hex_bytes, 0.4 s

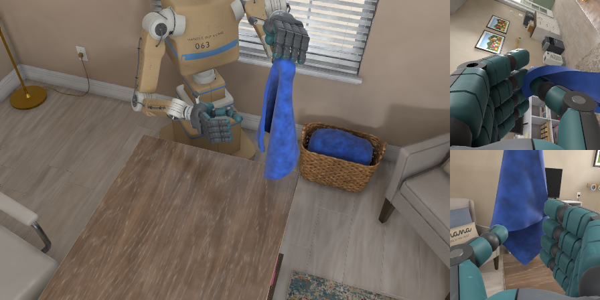R 25 1153 1207, 84 -18 -52, -53 -1 -85, 52, tips 0 -40 180, 43 37 183, 14 37 183, -14 37 183, -43 37 183. L 199 789 1134, 7 8 -99, -35 94 5, 0, tips 0 17 180, 43 -4 183, 14 -4 183, -14 -4 183, -43 -4 183. Camera 2145, 0 73 68, 100 0 0

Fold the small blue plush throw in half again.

8207C56EA9A986385EAB08008008008008008008008008008008008008008008008758336CD743B0882DFFF800800800800800800800800800800800800800800800
